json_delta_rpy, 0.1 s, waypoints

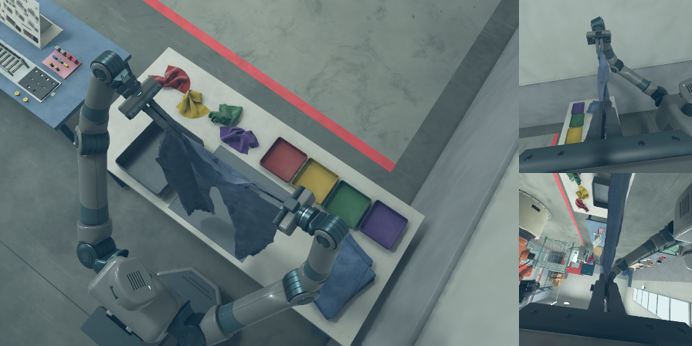R 511 -155 1888, 2 93 -37, -100 -1 -7, 5. L 508 137 1889, 1 -85 -53, -100 -1 0, 5. Base. Camera 205 -327 2976, 30 16 -94, 59 -80 5

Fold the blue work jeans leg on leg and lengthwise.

{"right": {"position": {"x": -11.2, "y": -5.6, "z": -25.6}, "rotation": {"roll": 0.0, "pitch": 0.2, "yaw": -0.2}, "grip": 0.05}, "left": {"position": {"x": -10.6, "y": -2.5, "z": -26.2}, "rotation": {"roll": -0.6, "pitch": 0.3, "yaw": 0.1}, "grip": 0.05}, "base": {"forward": 0.0, "left": -0.6, "turn_left": 0.0}}
